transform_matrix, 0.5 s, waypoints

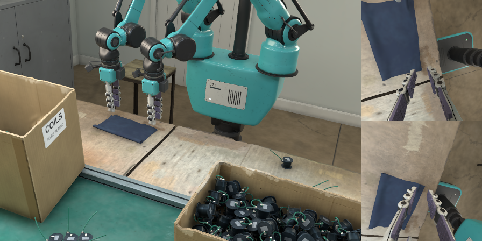R 459 -320 813, -13 0 -99, -99 -6 13, 30. L 473 -144 813, -13 0 -99, -99 3 13, 31. Camera 1668 433 1480, -83 -33 -45, -40 91 6
right matrix: 0.063 -0.990 -0.129 0.459 -0.998 -0.064 0.004 -0.320 -0.012 0.128 -0.992 0.813; gripper: 0.030
left matrix: -0.026 -0.991 -0.130 0.473 -1.000 0.026 0.001 -0.144 0.003 0.130 -0.992 0.813; gripper: 0.031

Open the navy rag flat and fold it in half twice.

right matrix: 0.705 -0.706 -0.075 0.488 -0.708 -0.706 -0.003 -0.322 -0.051 0.055 -0.997 0.844
left matrix: -0.026 -0.997 -0.076 0.492 -1.000 0.026 0.001 -0.069 0.001 0.076 -0.997 0.883; gripper: 0.051
